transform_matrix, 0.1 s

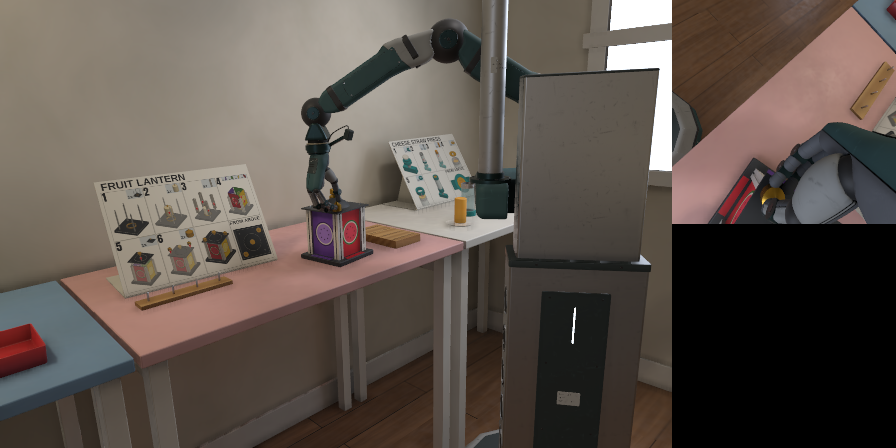R 41 561 175, 50 -34 -80, -66 45 -61, 14, tips 15 33 124, 21 60 125, 4 65 126. Base. Camera -1225 225 437, 94 25 -24, 25 -97 -4
matrix: -0.563 -0.660 0.498 0.041 -0.827 0.445 -0.344 0.561 0.005 -0.605 -0.796 0.175; gripper: 0.014; thumb: 0.015 0.033 0.124; index: 0.021 0.060 0.125; middle: 0.004 0.065 0.126
base: 0.000 0.000 0.000

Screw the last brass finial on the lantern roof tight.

matrix: -0.885 -0.371 0.280 0.044 -0.465 0.706 -0.535 0.564 0.001 -0.603 -0.797 0.175; gripper: 0.000; thumb: 0.015 0.038 0.122; index: 0.021 0.058 0.124; middle: 0.005 0.061 0.124
